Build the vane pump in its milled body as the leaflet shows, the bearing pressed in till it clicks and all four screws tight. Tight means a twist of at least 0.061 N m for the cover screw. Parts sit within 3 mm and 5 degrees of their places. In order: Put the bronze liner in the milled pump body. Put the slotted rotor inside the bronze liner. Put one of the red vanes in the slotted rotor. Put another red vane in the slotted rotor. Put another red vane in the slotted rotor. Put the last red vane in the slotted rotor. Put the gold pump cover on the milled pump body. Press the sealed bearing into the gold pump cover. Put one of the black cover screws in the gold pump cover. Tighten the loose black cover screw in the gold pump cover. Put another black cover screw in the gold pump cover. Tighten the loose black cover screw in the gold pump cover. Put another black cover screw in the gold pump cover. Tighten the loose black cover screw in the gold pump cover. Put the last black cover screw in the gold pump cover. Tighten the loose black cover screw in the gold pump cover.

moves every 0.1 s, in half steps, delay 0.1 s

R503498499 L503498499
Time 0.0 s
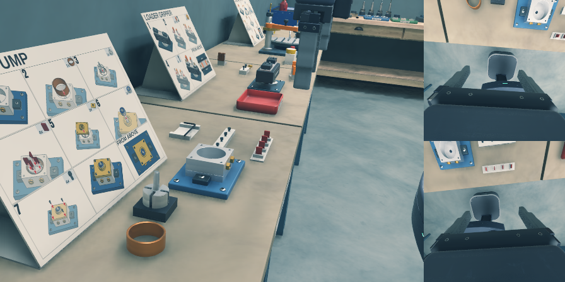C522 R560537485500600500528500596110e638476496 L535538405500600500528500596110e595474355

B503502500
B510507500
B520515500
B530522500
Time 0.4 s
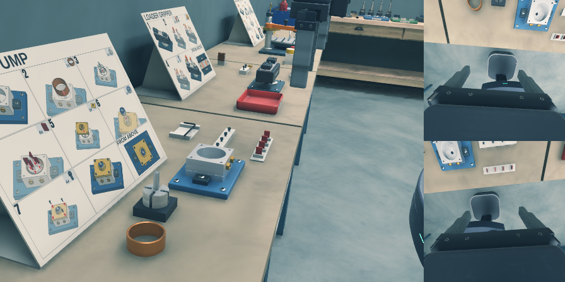C522 R558537485500600500528500596110e636476496 L533537404500600500528500596110e593474354

B538527501
B544532501
B549535501
B551537500
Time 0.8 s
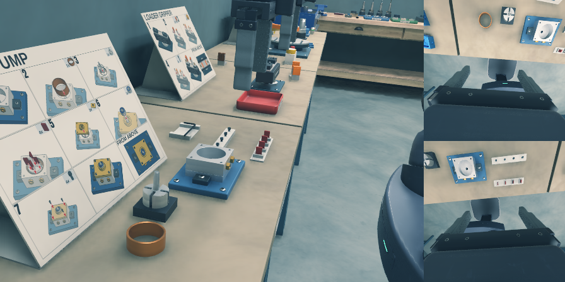C522 R537537477500600500528500596110e618476489 L512538397500600500528500596110e575474348

B551537501
B548535501
B546533501
B540528500
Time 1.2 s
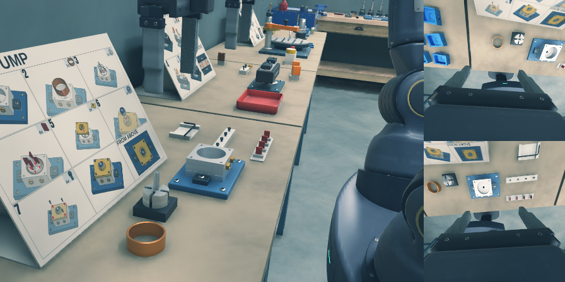C522 R511537467500600500528500596110e592476480 L486538387500600500527500596110e549474338

B532523500
B522516500
B513509500
hold
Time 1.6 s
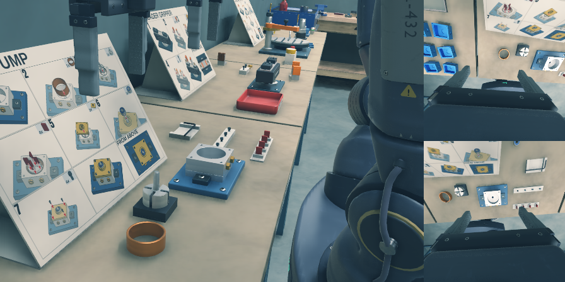C522 R497537462500600500528500596110e576476474 L472538382500600500527500596110e533474332

hold
hold
hold
hold
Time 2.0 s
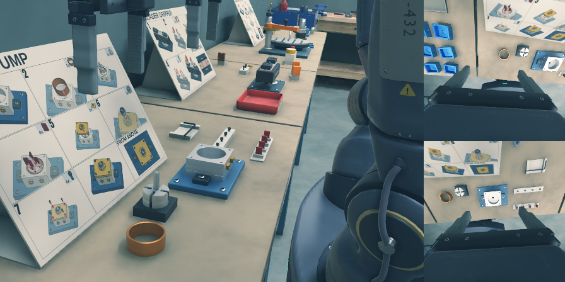C522 R497537462500600500528500596110e574476473 L472538382500600500527500596110e532474332

hold
hold
R499508486500498500495 L506498483
R495520469500494500484 L509498463
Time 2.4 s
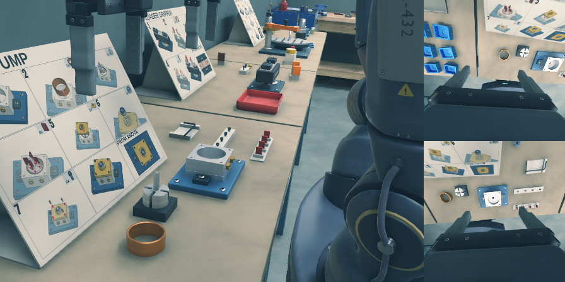C522 R496538461500600500527500596110e573476473 L472538381500600500528500596110e532474331

R490534447500490500500 L513498437
R486548431500486500473 L516498416
R483556421500484500500 L519500404
R482558419499482502487 L519500399
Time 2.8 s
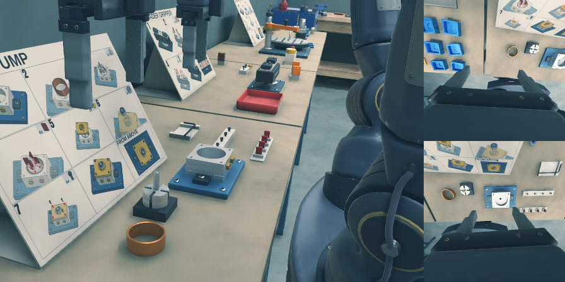C522 R493546450501600500519500598081e569476473 L474538367500600500528500596110e538474325

R484558415499482502500 L520498398
R482556414500482500487 L522496399
R481558416500482500500 L523496397
R481560420499484502487 L523498397
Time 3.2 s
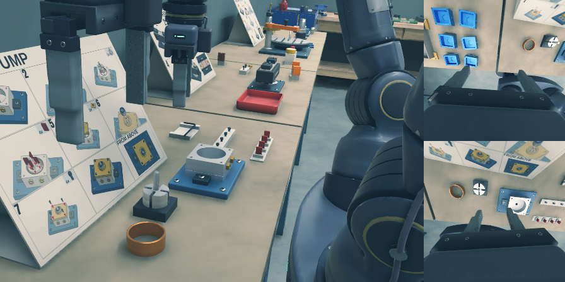C522 R489559431501600500505500600055e556478469 L478537344500600500528500596110e550476317

R481560420499484502500 L521498400
R480560418499482502487 L519496408
R481558416499482502500 L514496431
R486558419500482500488 L510498457
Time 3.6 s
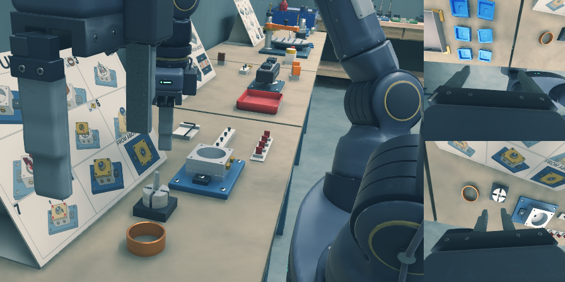C522 R484573413500600500492500600029e541482461 L482537323500600500527499596110e559477313

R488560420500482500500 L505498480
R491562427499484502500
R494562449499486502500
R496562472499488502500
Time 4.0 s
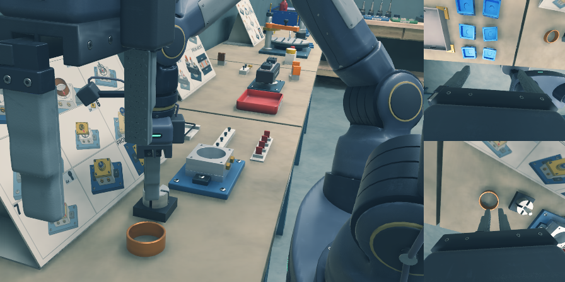C522 R482586396501600501480499598017e528489449 L483537319500600500527500596110e561477313

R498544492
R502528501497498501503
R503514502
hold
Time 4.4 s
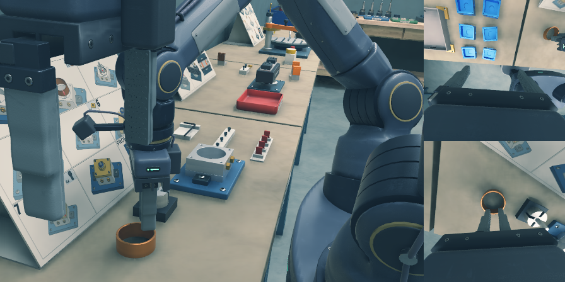C522 R481595394500600500476500597019e523494445 L483537319500600500527500596110e561477313

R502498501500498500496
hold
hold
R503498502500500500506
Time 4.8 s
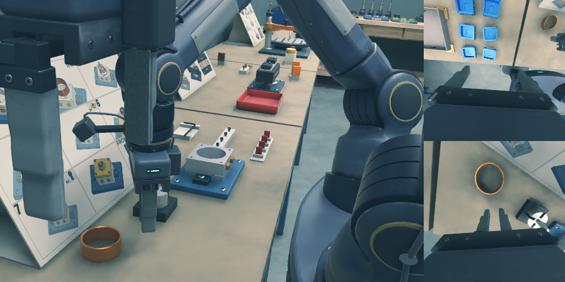C522 R481596394500600500475500597020e522494446 L483537319500600500527500596110e561477313

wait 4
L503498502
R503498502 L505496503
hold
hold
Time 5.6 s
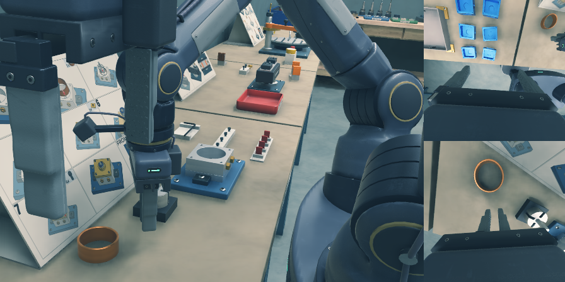C522 R481596394500600500475500597016e522494446 L483537319500600500527500596110e561477313

hold
R489498498e492508502
R475498494e485516498
R462498489e480522487
R452496482502502501500e478526479
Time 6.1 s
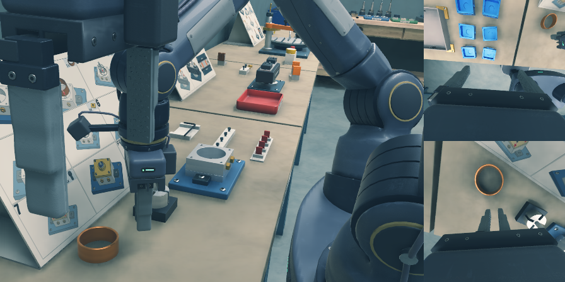C522 R478595394500600500475500597016e521496446 L483537319500600500527500596110e561477313

R446496481
R448498485
R461500490499500502500
R477500495
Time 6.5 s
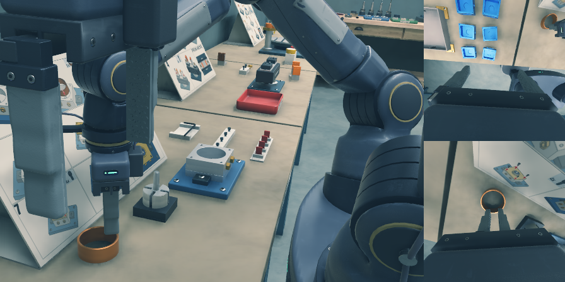C522 R467595390500600501476499597016e515502441 L483537319500600500527500596110e561478313

R489498498
hold
R502498501
hold
R502500501500500500505
R504512500
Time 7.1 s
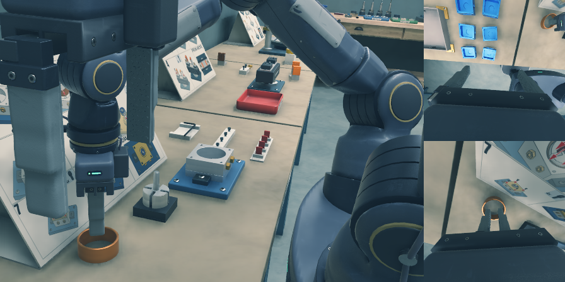C522 R463595389500600500476500597016e514504439 L483537319500600500527500596110e561478313

R504524500500500500504
R504528500
R503522502499500502505
R502514501
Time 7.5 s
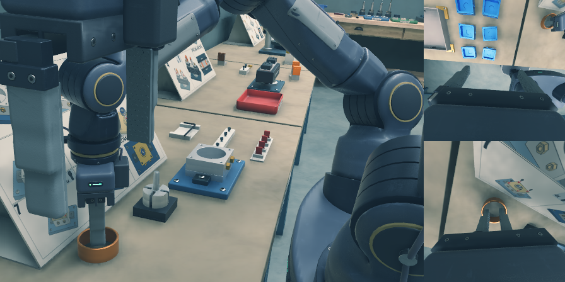C522 R464600388500600500475500597021e513506439 L483537319500600500527500596110e561478313

R502504501500500500521
R502500501
R502500501
hold
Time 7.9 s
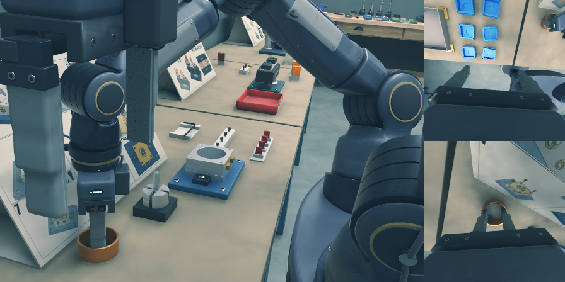C522 R463602388500600500475500597031e512507439 L483537319500600500527500596110e561478313

R503502499
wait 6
R504482500
R504460500
R507432504
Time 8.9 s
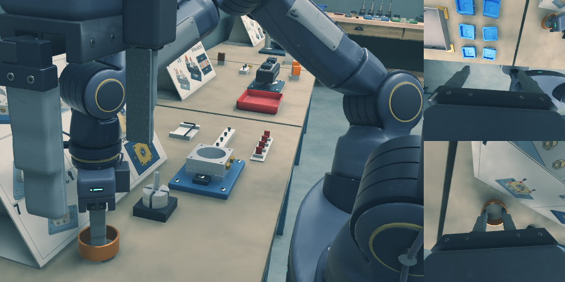C522 R464599388500600500475500597032e513506439 L483537319500600500527500596110e561478313

R514418511
R522422530
R530434551
R541454572
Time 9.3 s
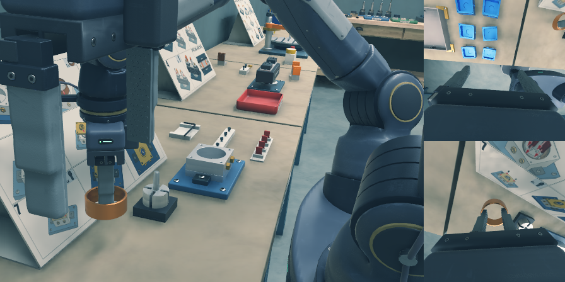C522 R467583393500600500475500597032e519498443 L483537319500600500527500596110e561478313

R549474584e547462569
R553488589
R556494588
R558496589
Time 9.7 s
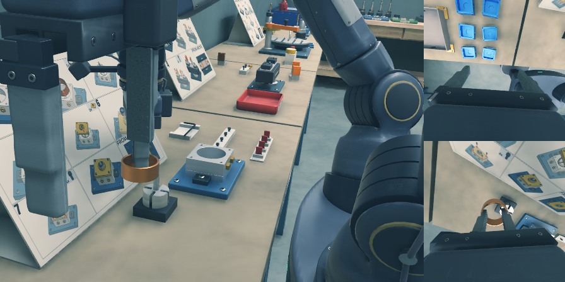C522 R477578411499600500475500597032e530489457 L483537320500600500527500596110e561477313

R558496589
R553492586
R550490587
R547494588
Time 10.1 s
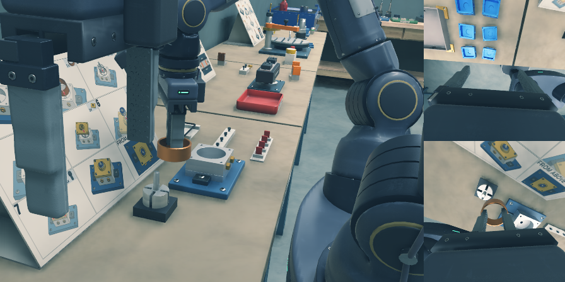C522 R489577430499600500475500597032e544483469 L483537320500600500527500596110e561477313

R546500589
R549500589
R551502585
R544518567
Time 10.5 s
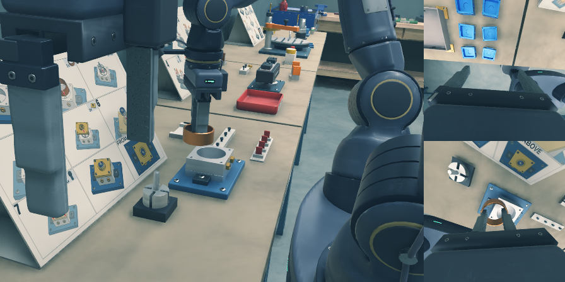C522 R499577449499600500475500597032e560479476 L483537320500600500527500596110e561477313

R535536547
R518542525
R507538511
R502522504
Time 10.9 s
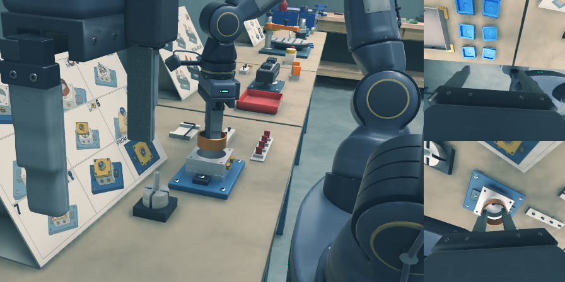C522 R505586458500600500475500597032e563479478 L483537320500600500527500596110e561477313

hold
hold
hold
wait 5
R502498497
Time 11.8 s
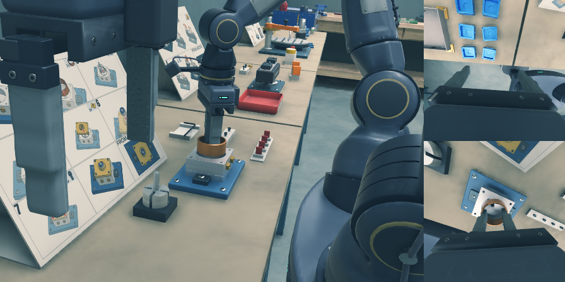C522 R505587459500600500475500597032e563480478 L483537320500600500527500596110e561477313

hold
R505500496
R504502498
R503506499
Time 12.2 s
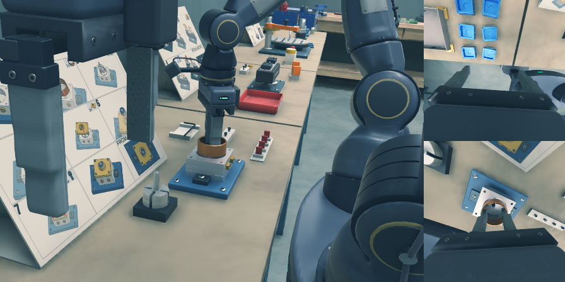C522 R505588458500600500475500597032e563480478 L483537320500600500527500596110e561477313

R501508498
R501508498
R501510498
R503510499
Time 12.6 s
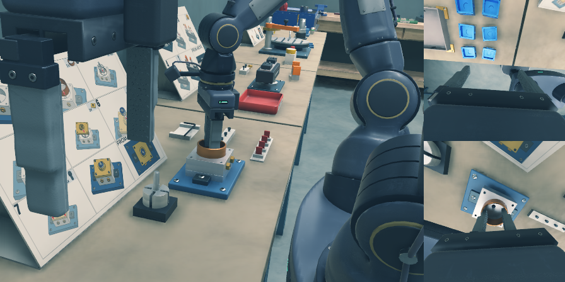C522 R505590458500600500475500597032e561480478 L483537320500600500527500596110e561477313

R504508498
R504506498
R502506497
R502508497
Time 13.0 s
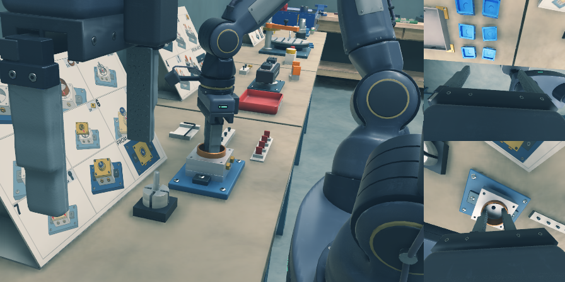C522 R505592458500600500475500597032e560481479 L483537320500600500527500596110e561477313

R504508498
R504508498
R504508498
R504506498
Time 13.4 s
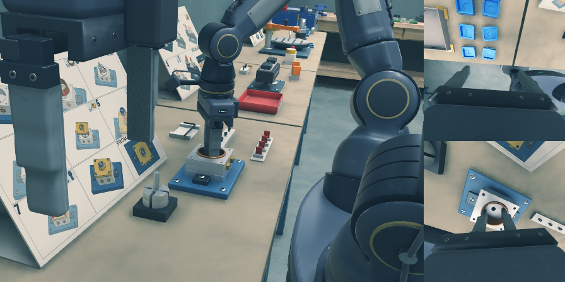C522 R505594458500600500475500597032e558481479 L483537320500600500527500596110e561477313

hold
R504500498
hold
hold
R503500499500500500491
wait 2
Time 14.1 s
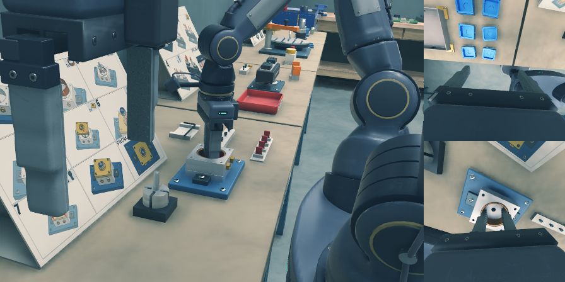C522 R505595458500600500475500597032e557481479 L483537320500600500527500596110e561477313

hold
hold
hold
R503482499
R503466499
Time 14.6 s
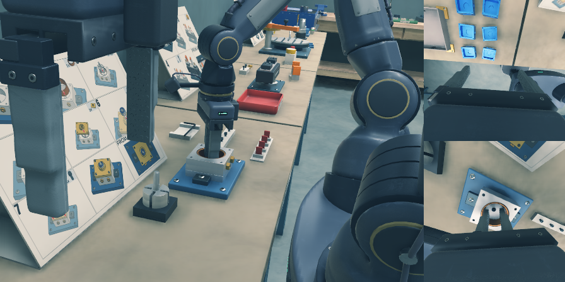C522 R505595458500600500475500597023e557482479 L483537320500600500527500596110e561477313

R502464497500502500504
R498468492500506500500
R487474476500512500500
R478478456500516500500
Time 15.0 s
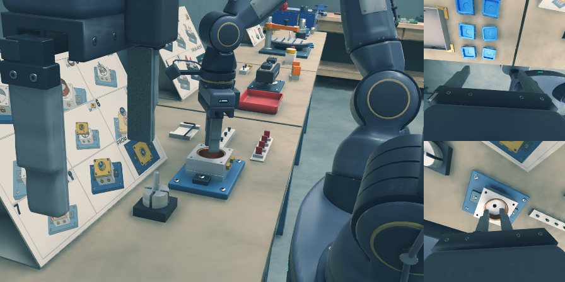C522 R505588457500600500478500597023e562480478 L483537320500600500527500596110e561477313

R470480435500522500500
R460480419500530500500
R454480414500532500500e441510473
R453482412500532500503
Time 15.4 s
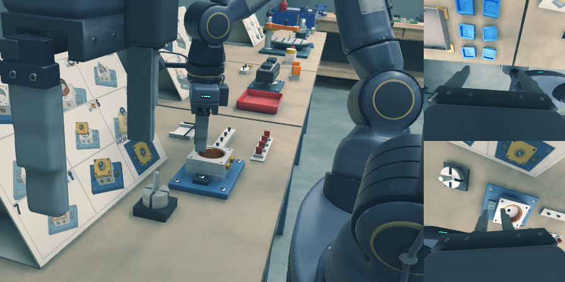C522 R497583443500600501495499600027e555480473 L483537320500600500527500596110e561477313

R454486414497532501500
R459490418499528502500
R469496439500522500500
R480502460500516500500
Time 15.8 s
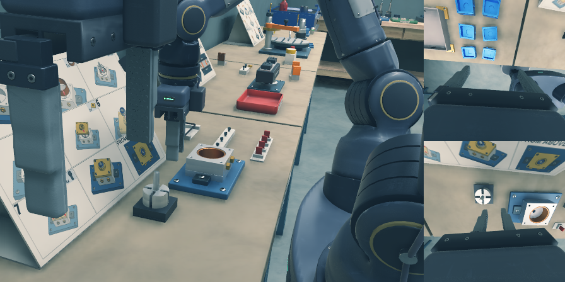C522 R487580424500600501518499598030e542483465 L483537320500600500527500596110e561477313

R489508479499510502500
R497512493499504502500
R502510501
hold
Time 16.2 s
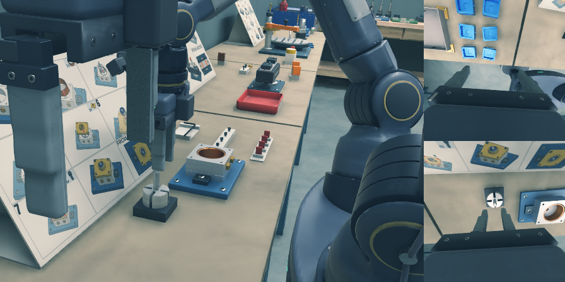C522 R484582418500600501526499596030e537484460 L483537319500600500527500596110e561477313

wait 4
R503500502
hold
hold
hold
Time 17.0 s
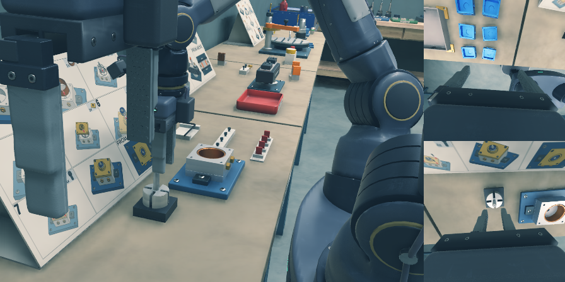C522 R484582419500600501526499596030e537484460 L483537320500600500527500596110e561477313

R492506505
R483516508
R488524509
R496530507
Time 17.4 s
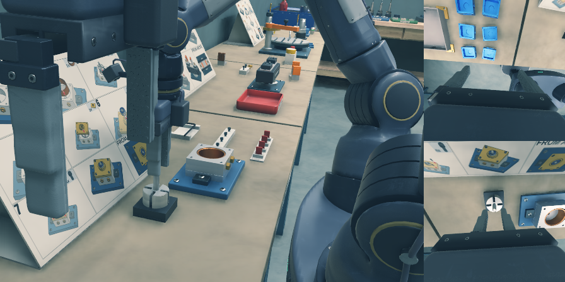C522 R481585420500600500526500596030e535486460 L483537320500600500527500596110e561477313

R501528503
R502524501
R502514501
R502506501
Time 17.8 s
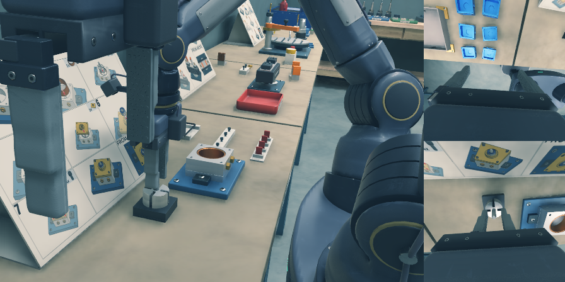C522 R481591420500600501526499596030e532488460 L483537319500600500527500596110e561477313

hold
hold
R504498500500502500470
hold
hold
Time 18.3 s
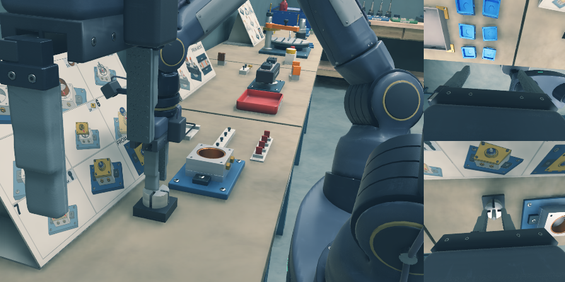C522 R481591420500600501527499596030e532488459 L483537320500600500527500596110e561477313

hold
hold
hold
hold
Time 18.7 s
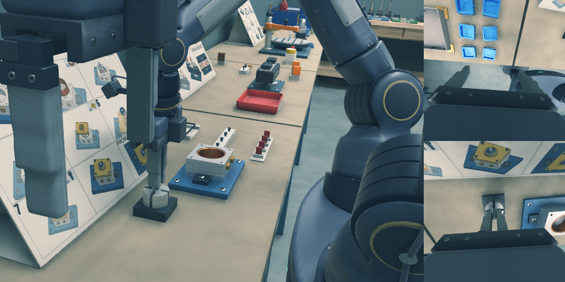C522 R481591420500600500527500596010e532488459 L483537320500600500527500596110e561477313

hold
R502484501
R504468500
R509450505
R513438513
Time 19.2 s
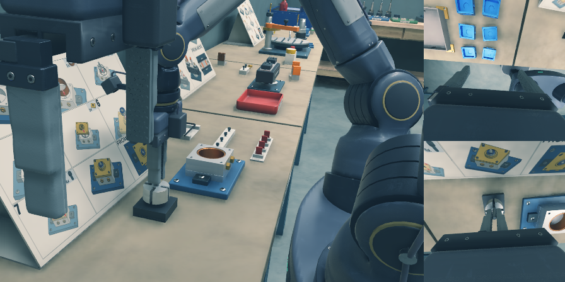C522 R481588420500600501527499596010e533487460 L483537319500600500527500596110e561477313

R525446532
R536460552
R547478573
R552488583
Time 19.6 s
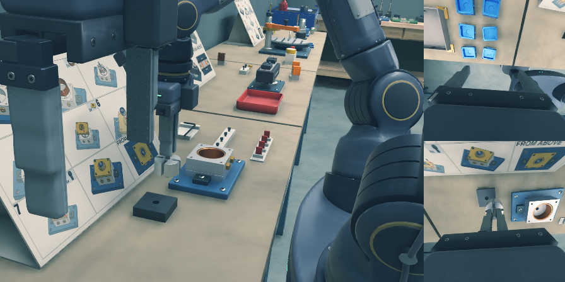C522 R487577429500600500527500596010e548481467 L483537320500600500527500596110e561477313

R554490587
R553488586
R549488577500502500500
R545488568
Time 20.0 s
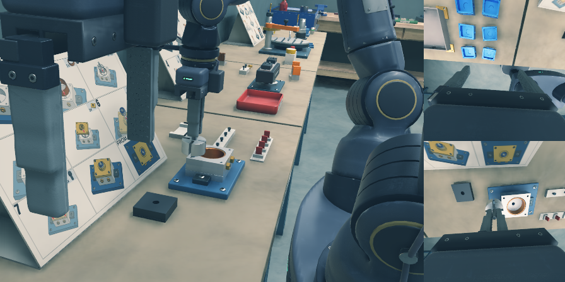C522 R497576445500600500527500596010e560478472 L483537320500600500527500596110e561477313

R534498551
R523510535
R511520516
R504524505
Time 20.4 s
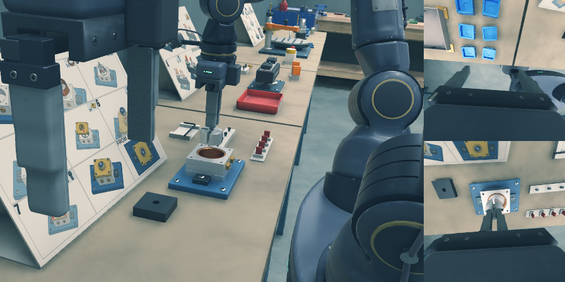C522 R504576457500600500528500596010e569477475 L483537320500600500527500596110e561477313

R502514501
hold
R503498499
hold
hold
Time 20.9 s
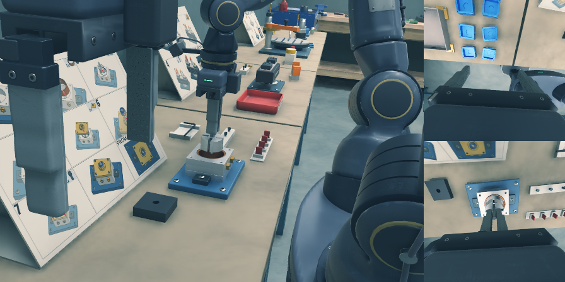C522 R505580457500600500528500596010e567477475 L483537320500600500527500596110e561477313

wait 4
R501498498
R502502497
R502506497
R503508499
R502508501
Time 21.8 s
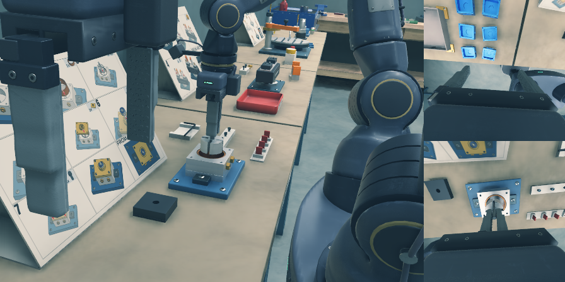C522 R505581457500600500528500596010e566477475 L483537320500600500527500596110e561477313

R500508500
R500508500
R502508501
R503508499
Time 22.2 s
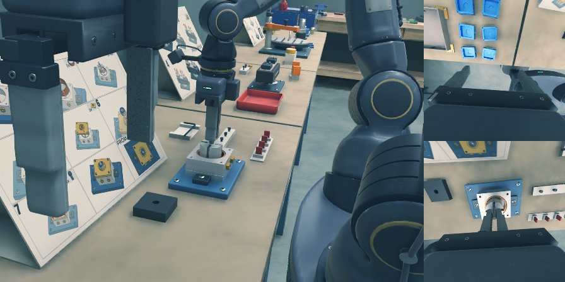C522 R504583457500600500528500596010e565478475 L483537320500600500527500596110e561477313

R501508498
R501508498
R501506498
R503506499
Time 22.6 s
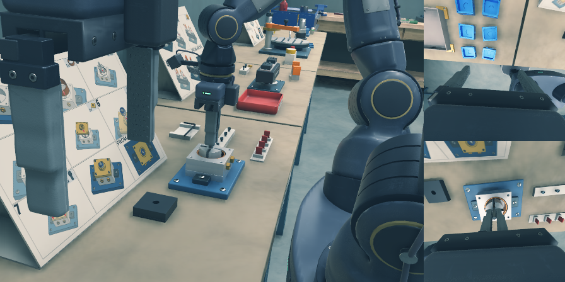C522 R504586457500600501528499596010e563478475 L483537320500600500527500596110e561477313

R503508499
R503508499
R501508498
R501504498
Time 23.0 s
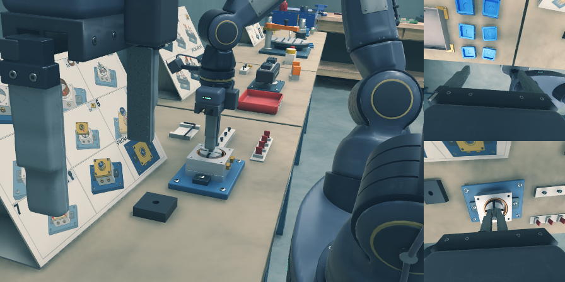C522 R504588457500600501528499596010e561479475 L483537320500600500527500596110e561477313

hold
hold
R503500499500500500515
R503500499500500500513
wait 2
